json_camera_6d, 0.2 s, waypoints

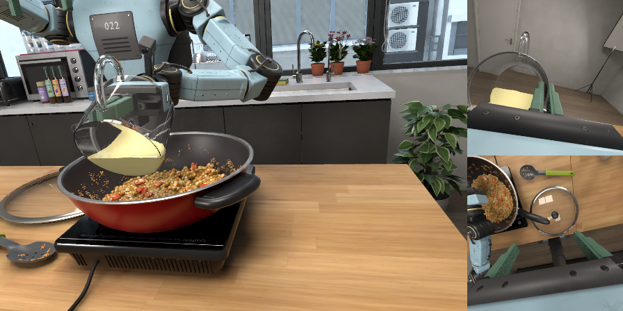R -394 -304 684, 8 94 34, -98 1 20, 110. L -193 -59 479, -26 38 -89, -96 -6 26, 7. Camera 349, -8 -94 -34
{"right": {"position": [-0.394, -0.304, 0.684], "rotation": [-0.187, 0.350, -0.918, -0.979, 0.011, 0.204], "gripper": 0.110}, "left": {"position": [-0.193, -0.059, 0.479], "rotation": [-0.044, -0.921, -0.386, -0.965, -0.060, 0.255], "gripper": 0.007}}

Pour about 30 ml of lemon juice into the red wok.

{"right": {"position": [-0.394, -0.304, 0.685], "rotation": [-0.188, 0.350, -0.918, -0.979, 0.011, 0.205], "gripper": 0.110}, "left": {"position": [-0.193, -0.061, 0.479], "rotation": [-0.042, -0.935, -0.352, -0.964, -0.054, 0.259], "gripper": 0.000}}
